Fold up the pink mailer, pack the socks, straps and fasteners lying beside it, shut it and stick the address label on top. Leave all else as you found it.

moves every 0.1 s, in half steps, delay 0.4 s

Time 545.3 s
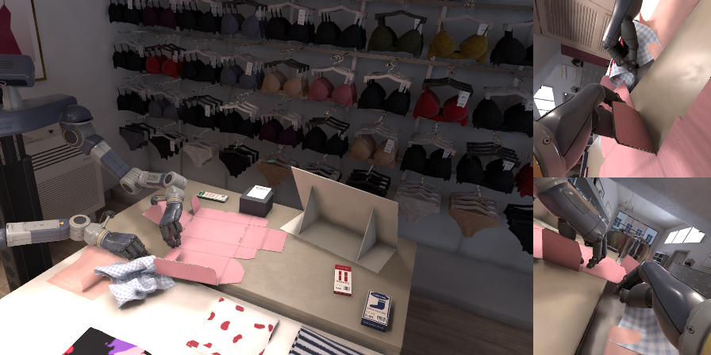C524 R410698511564577497572439465000t515555620i524549625m505541619r490542558l478541553e293670478 L434695531541585467533520592009t515465624i524441625m506441625r490460566l479461559e369679619

R485448489501498502500t500478505i501514501m501520506r500500502l500500502 L512504522506500514500t500513500i499486499m500489500
R493450481503494509500i500508501m501515507l500499502 L509504517502502513500t500517500i499482498m500486500
R508462467509490517500t498479503i499511500m501518504l500500501 L505502510t500514500i499484498
R520474456514486523500t499493501i499504501m500507502r500500502l500500501 L499502502497500503500i499488499
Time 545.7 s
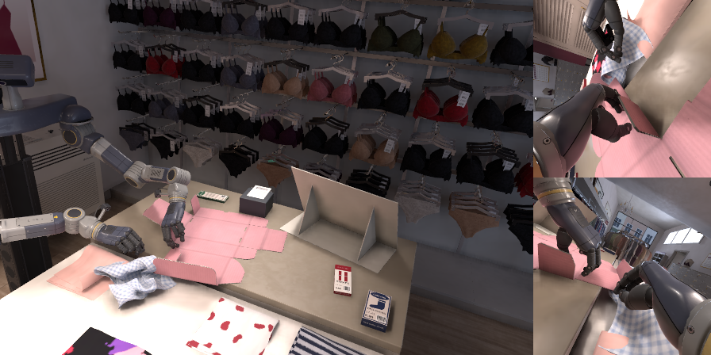C524 R406690510564577497571439465000t515554618i524552623m505542617r490541562l479540557e292666474 L436694534536592484537501593034t515475624i524425625m506428625r490460566l479461559e375669615

R522478454515484526500t500489500i499510500m500513501e518370482 L499506502493498504500i500502501m500496501
R520478460514484523500t500498500i500502500m500503500e522352496 L501508504489498507500i501508502e496500499
R516482467511488520500t500490500i500509500m500510500e524376509 L499508504489498507500i501508502m500496501e499508504
R513484472508494515500t500487500i500512500m500512500 L499512504493498504500i501505501
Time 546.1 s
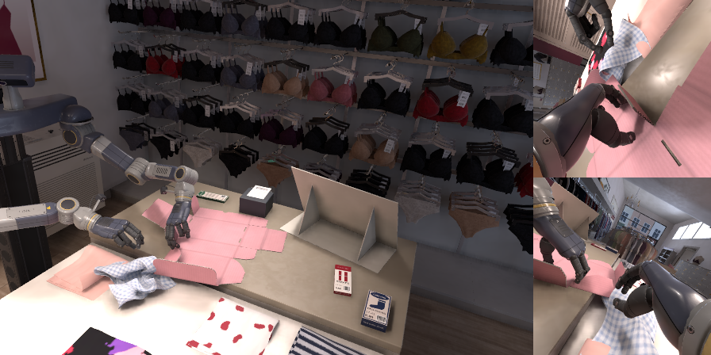C524 R407681505557582504579448467021t515529624i524566625m506563625r490541564l479539559e291653469 L438695537529595485538503592067t515492624i523406623m506415625r490460566l479461559e378664613

R512488474509494513500e519440518 L501514502495498503500t502500500
R514488475509494511500t500501500i500499500m500499500e518462516 L501516502494498505500
R521484473509492513500t500496500i500503500m500504500e519506508 L501518502495498503500t503500501
R524482470511490518500t500495500i500505500m500505500e524544503 Lt504500501i499502500
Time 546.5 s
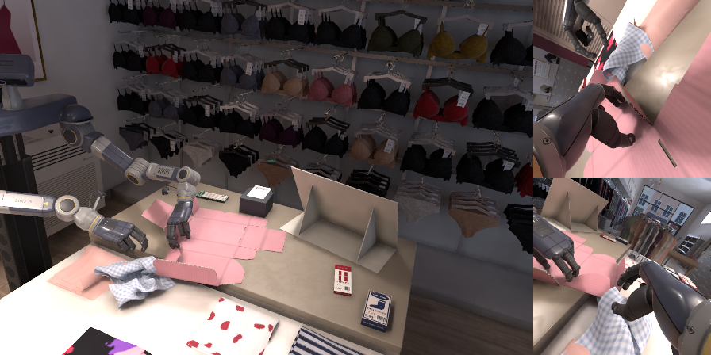C524 R410677497541590517589464472038t515521624i524574626m506574625r490541566l479539560e295626467 L438695537525594479537511592066t513493624i524411625m506414625r490460566l479461559e377665614

R515488479510490516500e518540503
R504496493505494506500m500503500e508518502 Lt505500501
hold
R501500502 L501520502497500503500t506499501
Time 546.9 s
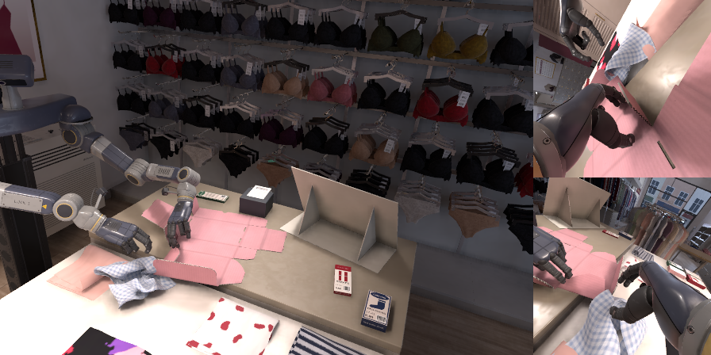C524 R414674490532592524593475474053t515513625i524581626m506581626r490541566l479539560e298618470 L438695537525594477535513593066t512493624i524412626m506413626r490460566l479461559e377666615

Lt506500501
Lt503497500i500502500m500502500
Lt502492500i500504500m500505499r500500498l500499498
R501504502 Lt502490500i500505500m500506499r500500497l501500497
Lt502491500r500500497l501500497
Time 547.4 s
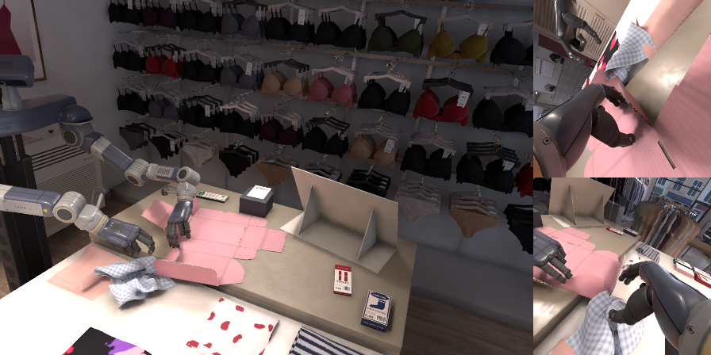C524 R415673489526592528595480477062t515509624i524585625m506585625r490541566l479539560e300623470 L438695537525594477535513593066t513493625i524413626m506412626r490460566l479461559e377666615

Lt502494500i499503500m500499500r500500497l501500498
Lt503496500i499501500r500500497l500500498
Lt503497500m500497500r500499498l500499498
Lt503498500l500499499
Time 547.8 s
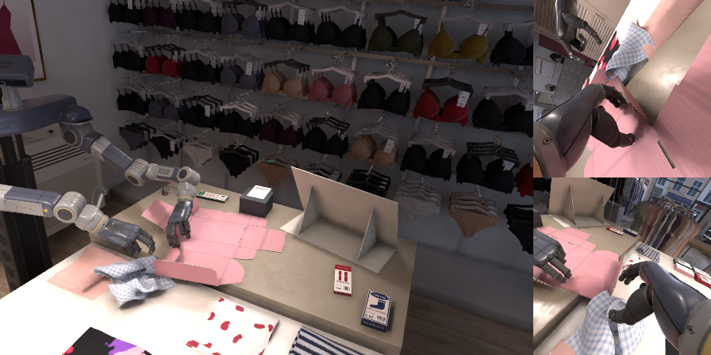C524 R415673489527592528595480477062t515509624i524585625m506585625r490541566l479539560e300623470 L438695537525594477535513593063t513493624i524414625m506417625r490460564l479461557e377666615

Rt500501500i500499500m500499500 Lt503499501i500499500r499499501l500500501
R505512497 L500518500m500499501r499500502l500500502
R512530495499498502500 Lr500500502l500501502
R514542494t500503500i500499500m500498500 Lt503499500r500500502l500500502
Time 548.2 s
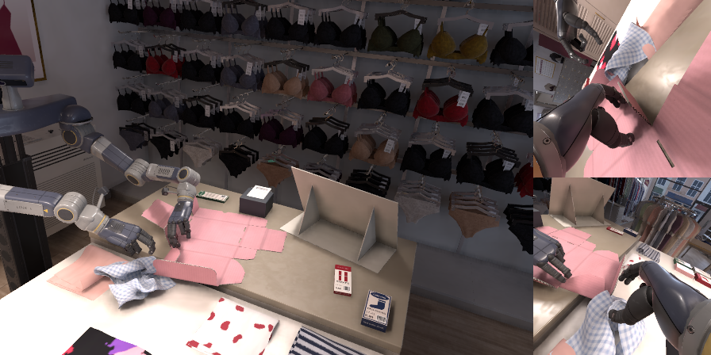C524 R415673489526592528595480477062t515509624i524585625m506585625r490541566l479539560e300623470 L438695537525594477535513593062t512492624i524415625m506416625r491460560l479460555e377667615

R516544495500498500500t500508500i500497500m500496499r500500498l500500498 Lr500500502
R514540496t500503500i500499500m500498500r499500500l501500500
R509536497t500498500l500500501 Lr500500501l501500501
R502532499m500501500r500500501 Lt503499501r500500501
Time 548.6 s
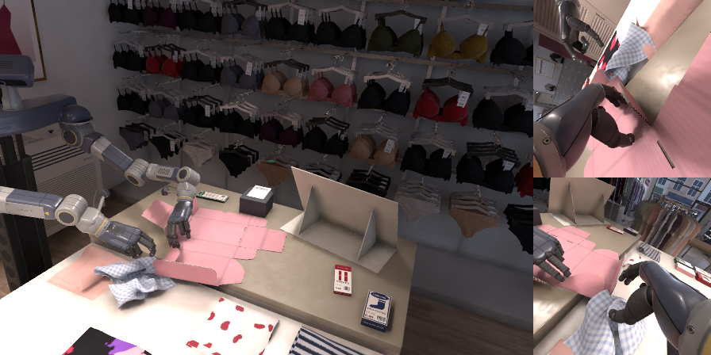C524 R416676488526592528595480478060t515509624i524584625m506585626r490541566l479539560e302626471 L438695537525594477535513593064t512493624i524414625m506414625r490460562l479460556e377667615

R502538501e505516506
R503542503t500499500i499504500e506516506
R502544507e506514506
R504544507e510518507 Lm500499500
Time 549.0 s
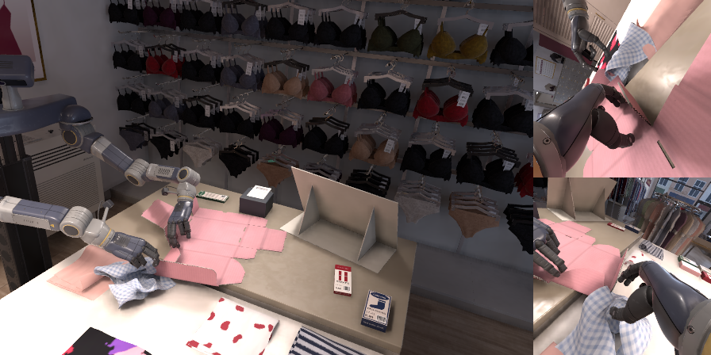C524 R419683487526592529595479478053t515513624i524580625m506582625r490540565l479539559e304633472 L438695537525594477535513593065t512493624i524413625m506414626r490460564l479460558e377667615

R504524501i500500501e505512506 Lt504500501r500500501l500501501
R500516500i501499500e505512504 Lt504500501
R500506500e501506502 Lt505501500r500500501
Re499502502 Li499501500l500500501
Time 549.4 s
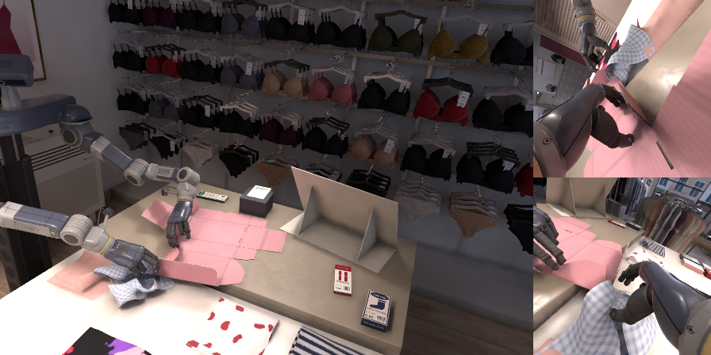C524 R418689487526592529595479478057t515511624i524582625m506583625r490541566l478539560e305637473 L437695537525594476535514593065t511493624i524413625m506414626r490460565l479460558e377666615

R500500500t500501500i500499500m500499500 Lt506501500
Rt500505500i500495500m500495500
Lt507501501
Rt500505500i500495500m500495500 Lt508501501
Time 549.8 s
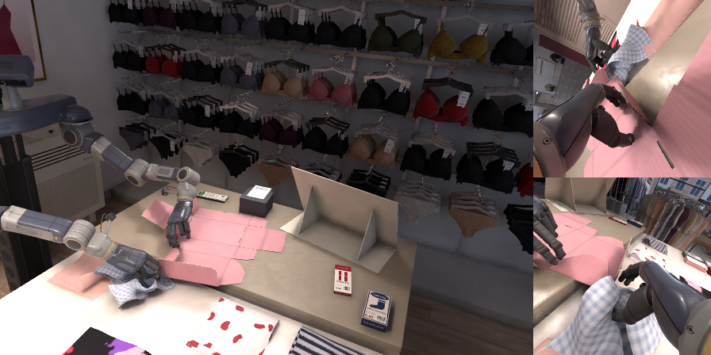C524 R419694487526592529596480478057t515511624i524583625m506583625r490541566l478539560e305639473 L438695537525594477535513593065t512493624i524413625m506413626r490460566l479461559e377666615

Rt500504500i500495500m500495500
Rt500504500i500495500m500495500 Lt508501501
Rt500504500i500495500m500495500 Lt509501501
Rt500504500i500496500m500495500
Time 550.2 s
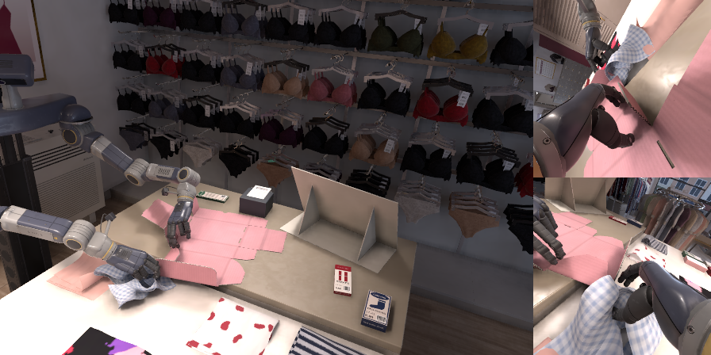C524 R419694487526592529596480478050t515514624i524579625m506579625r490541566l478539560e305639473 L438695537525594477535513593065t512493624i524413625m506413626r490460566l479461560e377666615

Rt500504500i500496500m500495500 Lt510501500i499502500
Rt500505500i500496500m500495500
Rt500505500i500496500m500495500
Rt500505500i500496500m500495500 Lt510501501
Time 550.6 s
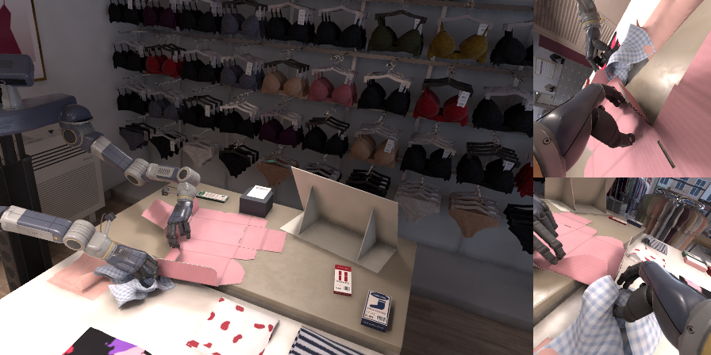C524 R419694487526592529596480478039t515519625i524573625m506573625r490541566l478539560e305639473 L438695537525594477535513593065t513493624i524413625m506413626r490460566l479461560e377666615

Rt500505500i500496500m500495500 Lt511501501
Rt500505500i500496500m500495500
Rt500505500i500496500m500495500
Rt500505500i500495500m500495500 Lt511501500
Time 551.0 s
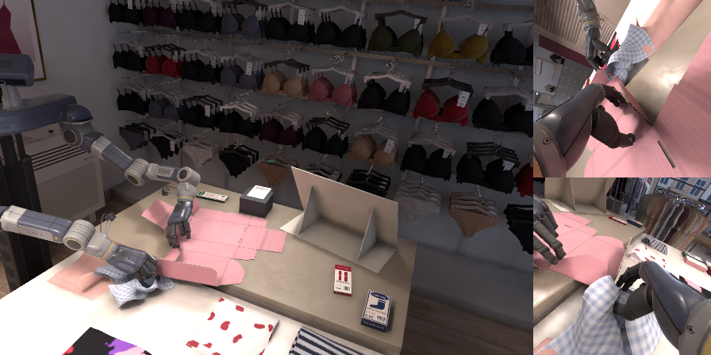C524 R419694487526592529596480478028t515524625i524568625m506566625r490541566l478539560e305639473 L438695537525594477536513592065t513493624i524413625m506413626r490460566l479461560e377666615

Rt500505500i500495500m500495500
Rt500505500i500495500m500495500 Lt512501500
Rt500505500i500495500m500495500
Rt500505500i500495500m500495500
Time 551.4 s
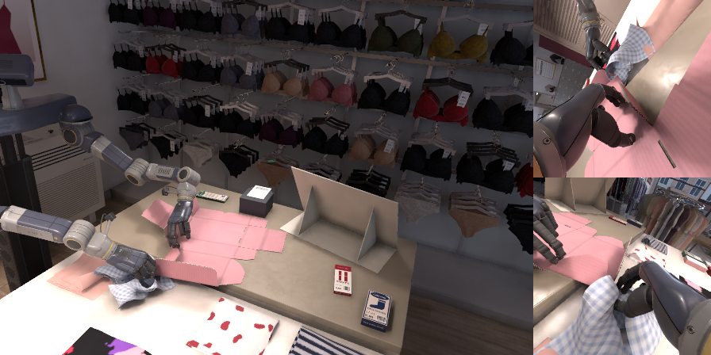C524 R419694487526592529596480478016t515530625i524563625m506560625r490541566l478539560e305639473 L438695537525594477536513592065t514493625i523413625m506413626r490460566l479461560e377666615

Rt500505500i500495500m500495500
Rt500506500i499495500m500495500 Lt512501500
Rt500506500i499495500m500496500
Rt499506500i500494499 Lt513501501
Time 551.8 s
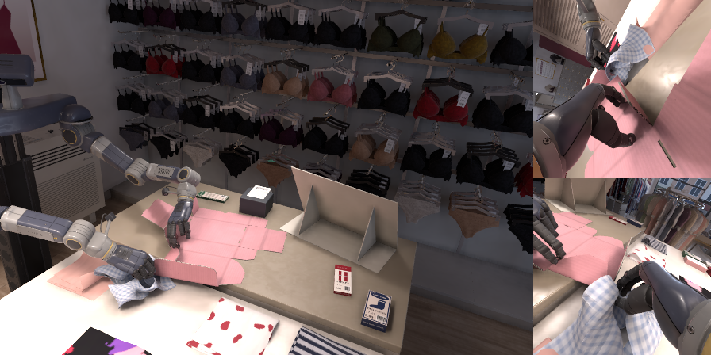C524 R419694487526592529596480478004t515536625i524557625m506554625r490541566l478539560e305639473 L438695537525594477536513592065t514493624i523413625m506413626r490460566l479461560e377666615

Rt500505499i500497499
Rt501517494i497491497m499491496r500500499l501500498 Li500502501
Rt503529488i495487494m498486492r500500497 Lt513501500
Rt503534484i494484493m497483490l501500497
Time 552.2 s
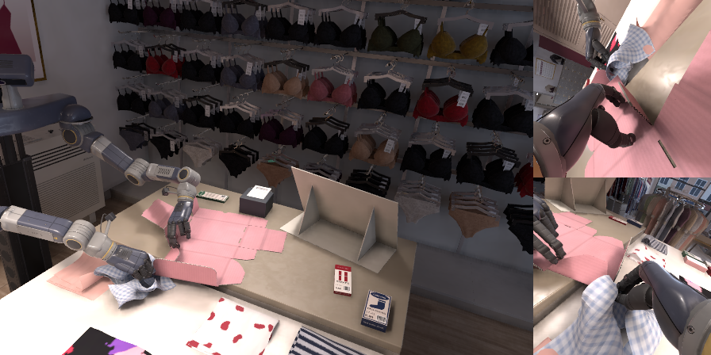C524 R419694487526592529596480478000t516541625i524551626m506549626r490541566l478539560e305639473 L438695537525594477536513592065t514493624i523413625m506413626r490460566l479461560e377666615

Ri495484492r500500497 Li500501500
Rr500500497l500500498
R499498502i493485493m497486491r500500497l500500498
Rr500500497l500500498 Lt513501499i500501499
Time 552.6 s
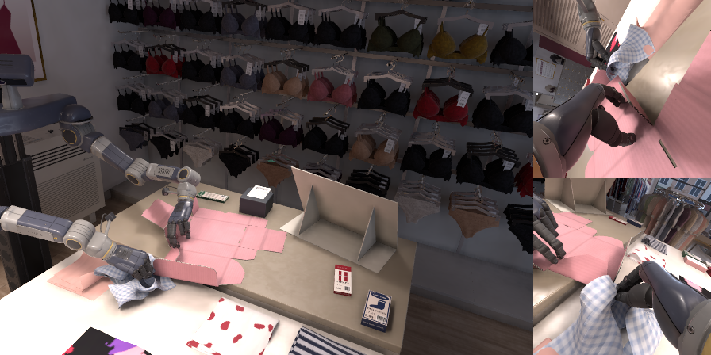C524 R419694487526592529596480478000t515543625i524549625m507548627r490540565l479539559e305639473 L438695537526594477536513592065t515493625i523414626m506413626r490460566l479461560e377666615

Rr500500497l501501498
Rt503531485l500501498
Rr500501498l500501498 Li500501500
Rl500500498
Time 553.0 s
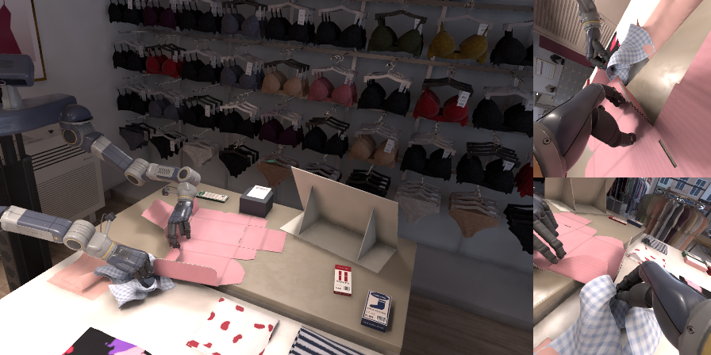C524 R419694487526592529596480478000t516545625i525549625m507547626r490540561l479540556e305639473 L438695537526594477536513592065t515493625i524414626m506413626r490460566l479461560e377666615

Rr499501499l500501498 Lt513501501
Rr499501499
hold
Rr500501499
Rr500501499
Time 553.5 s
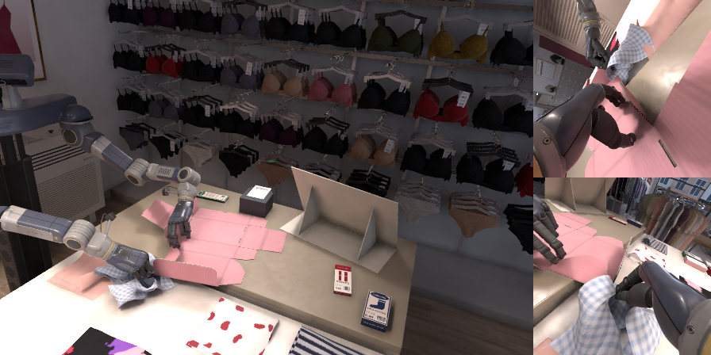C524 R419694487526592529596480478000t516545625i525548625m507547626r490541557l479541552e305639473 L438695537526594476536513592065t515493624i524413625m506413626r490460566l479461560e377666615

Rr500501499
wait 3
Li500501501
hold
Lt513502500
Li499501500
hold
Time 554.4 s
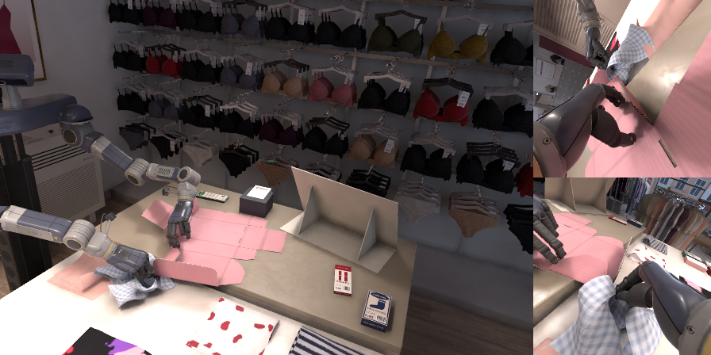C524 R419694487526592529596480478000t516545625i525548625m507547626r490543556l478542551e305639473 L438695537526594477536513592065t515493624i524413625m506413626r490460566l479461560e377666615

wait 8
Li500500499
hold
Lt512502500
hold
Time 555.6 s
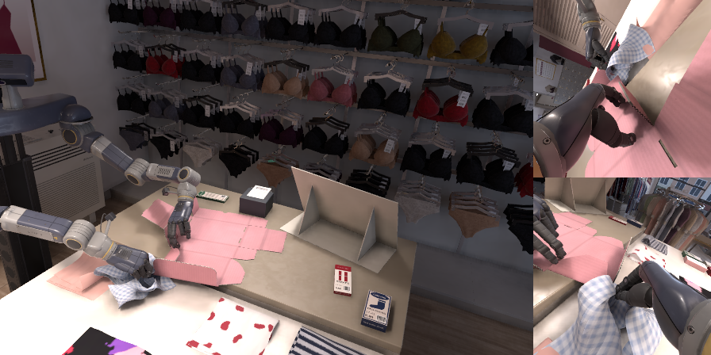C524 R419694487526592529596480478000t516545625i525548625m507547626r490543556l478542551e305639473 L438695537526594476536513592065t515493624i523414626m506413626r490460566l479461560e377666615

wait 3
Li500500501
hold
Lt511502500
hold
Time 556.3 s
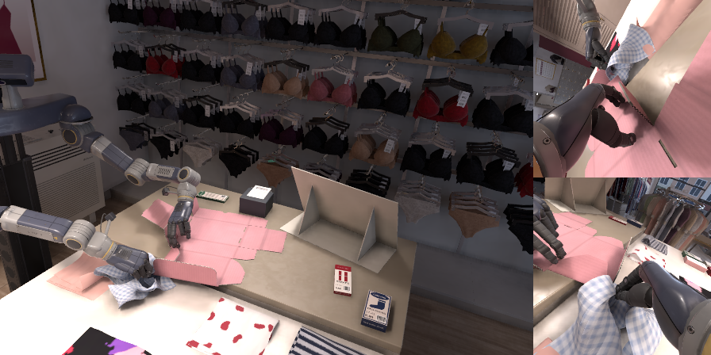C524 R419694487526592529596480478000t516545625i525548625m507547626r490543556l478542551e305639473 L438695537526594477536513592065t515493624i524413625m506413626r490460566l479461560e377666615

Lt511502500
hold
hold
hold
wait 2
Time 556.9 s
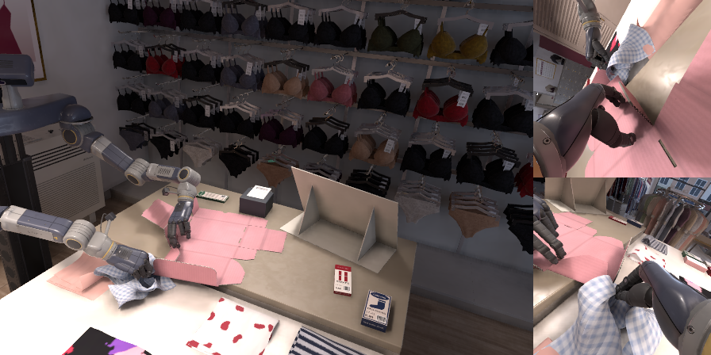C524 R419694487526592529596480478000t516545625i525548625m507547626r490543556l478542551e305639473 L438695537526594476536514592065t515493624i524413626m506413626r490460566l479461560e377666615

Lt510502500
hold
Li500500499
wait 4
Lt510502501i500501501
hold
hold
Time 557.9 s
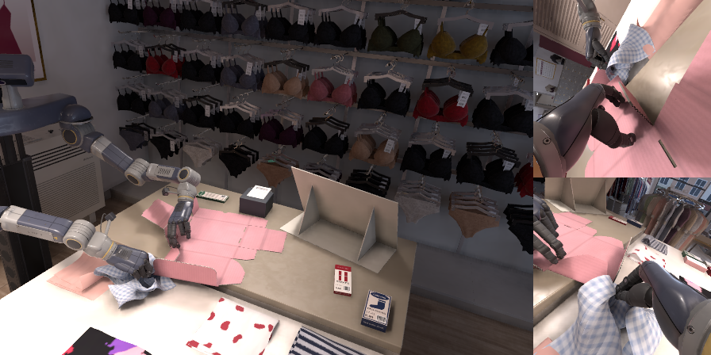C524 R419694487526592529596480478000t516545625i525548625m507547626r490543556l478542551e305639473 L438695537526594476536513592065t515493624i524413625m506413626r490460566l479461560e377666615

hold
hold
Lt509502500
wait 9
Lt508502500i501500500
hold
hold
hold
hold
hold
Li499500500
hold
R499496502t502528487i494488495m498488492r500500501
R498488499t501512494i497496498m500501498r500499502l500500502
R497476497t500501498i498501499m500504499r500498506l501498507
R497464497t499487500i499512500m500513500r500497507l501498505
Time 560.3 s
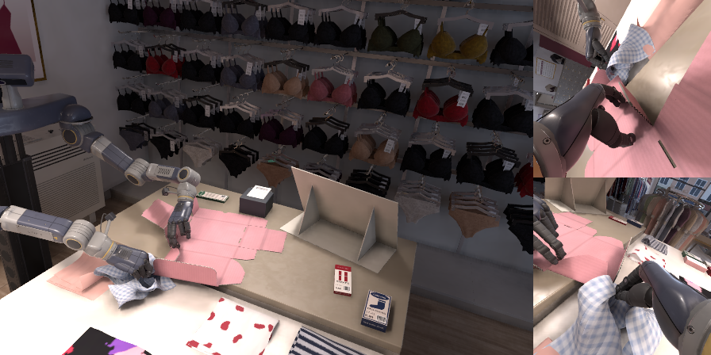C524 R419694487526592529596480478000t516545625i525548625m507547626r490543556l478542551e305639473 L438695537525594477536514592065t514493624i524413625m506413626r490460566l479461560e377666615

R496456499498500499500t499493500i499505500m500506500r500499507l500499503e497472495
R495452503494500498500t500486500i501512500m500511500l500500502e497460495
R499458510486502498500t500494500i500505500m500504500r500500502e498444501
R504466522476504495500t500488500i500512500m500512500r500500501l500500502
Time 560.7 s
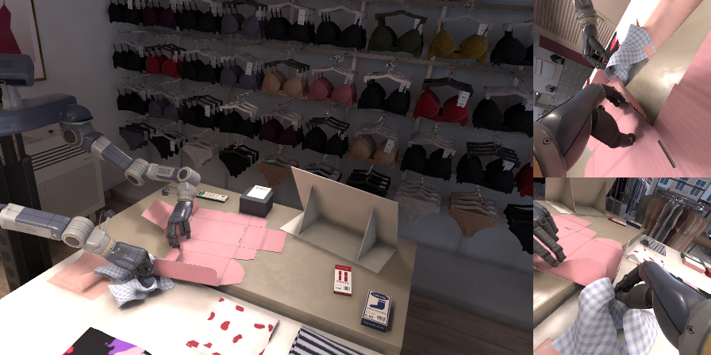C524 R419690487526592529596480478000t516544624i524551625m507551625r490541560l479540555e305637473 L438695537525594477536513592065t514493624i524413625m506413626r490460566l479461560e377666615

R507478533468506495500t500495500i499505500m500505500
R507482538464506493500t500489500i500511500m500511500 Lt510501501
R507490538468506495500t500495500i500504500m500504500e531438543
R509506534478504496500t500489500i500511500m500511500l501499501e523496520 Li500501500
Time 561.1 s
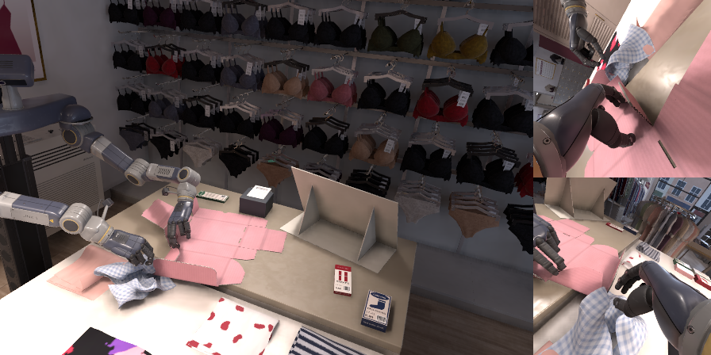C524 R418681487528594521595477479016t515532624i524562625m506562625r490540566l478540558e303628472 L438695537525594477536513592066t514493624i524413625m506413626r490460566l479461560e377666615

R511522526487504496500t500483500i500516500m500516500e521530506 Li500502499
R509530517492502498500t500484500i500516500m500516500
R508532515 Lt510502500
R505532510
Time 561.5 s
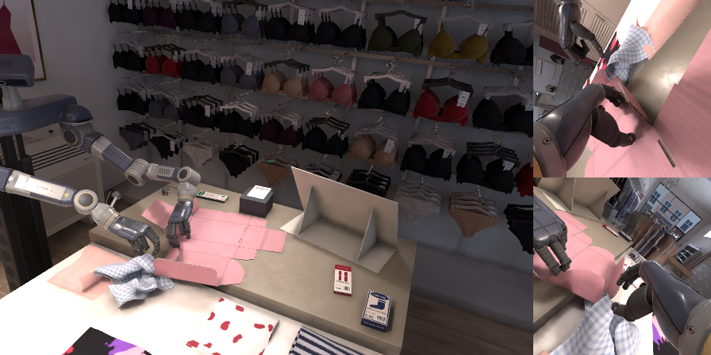C524 R420678494532595497593468482036t515522624i524572625m507572625r490540566l478540559e309609480 L438695537525594476536514592065t514492625i524412625m506413626r490460566l479461560e377666615

R502530507t500498500 Li499502501
R502524501
R502522499
R500522500
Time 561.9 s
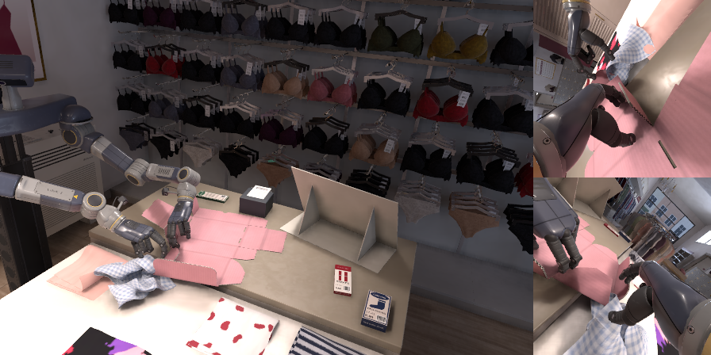C524 R422684498534594492592465483069t515505624i524589625m507589625r490540566l479539560e312615481 L438695537525594477536513592066t514493625i524413624m506413626r490460566l479461560e377666615

R498524501
R498522499e502512501
R500518500
hold
